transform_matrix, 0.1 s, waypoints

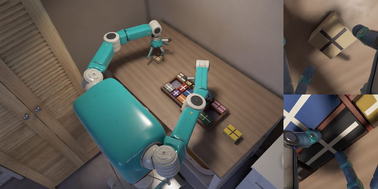R 564 7 51, 0 0 -100, 100 -1 0, 30, tips 0 -26 123, 96 0 109, 0 18 124, -96 0 109. L 576 410 82, 1 0 -100, 0 -100 0, 78, tips 0 46 123, 90 0 114, 0 -46 123, -90 0 114. Base. Camera -121 -517 1261, 27 50 -82, 77 -62 -13
right matrix: 0.011 1.000 -0.002 0.564 1.000 -0.011 -0.002 0.007 -0.002 -0.002 -1.000 0.051; gripper: 0.030; thumb: 0.000 -0.026 0.123; index: 0.096 0.000 0.109; middle: 0.000 0.018 0.124; ring: -0.096 0.000 0.109
left matrix: 1.000 -0.002 0.005 0.576 -0.002 -1.000 0.000 0.410 0.005 0.000 -1.000 0.082; gripper: 0.078; thumb: 0.000 0.046 0.123; index: 0.090 0.000 0.114; middle: 0.000 -0.046 0.123; ring: -0.090 0.000 0.114
base: 0.000 0.000 0.000

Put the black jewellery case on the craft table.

right matrix: 0.005 1.000 -0.002 0.564 1.000 -0.005 0.002 0.007 0.002 -0.002 -1.000 0.050; gripper: 0.015; thumb: 0.000 -0.016 0.119; index: 0.092 0.000 0.112; middle: 0.000 0.004 0.116; ring: -0.092 0.000 0.112
left matrix: 1.000 0.000 -0.001 0.576 0.000 -1.000 0.000 0.410 -0.001 0.000 -1.000 0.082; gripper: 0.077; thumb: 0.000 0.044 0.123; index: 0.095 0.000 0.109; middle: 0.000 -0.044 0.123; ring: -0.095 0.000 0.109
